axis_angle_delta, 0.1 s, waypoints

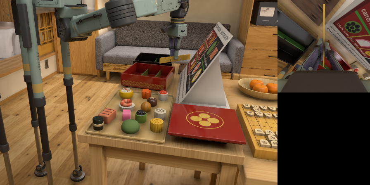R 683 107 865, 1 0 -100, 68 -74 1, 3. Base. Camera 751 -1067 1133, -18 91 -37, 98 21 2

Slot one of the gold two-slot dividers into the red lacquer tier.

position: -2.8 -4.1 0.1; rotation: 0.03 0.02 -1.00 13.2; gripper: 0.0
base: 0.0 0.0 0.0
